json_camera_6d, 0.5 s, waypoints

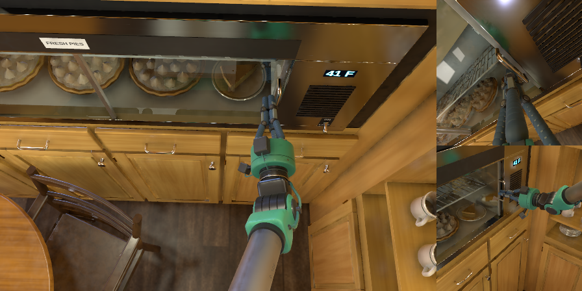R 128 -111 939, 2 -86 51, 100 2 0, 2. Camera 1349, 1 -35 -94
{"arm": {"position": [0.128, -0.111, 0.939], "rotation": [0.008, -0.510, -0.860, 1.000, 0.023, -0.004], "gripper": 0.002}}

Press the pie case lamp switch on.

{"arm": {"position": [0.123, -0.084, 0.936], "rotation": [0.011, -0.511, -0.860, 1.000, 0.030, -0.006], "gripper": 0.000}}
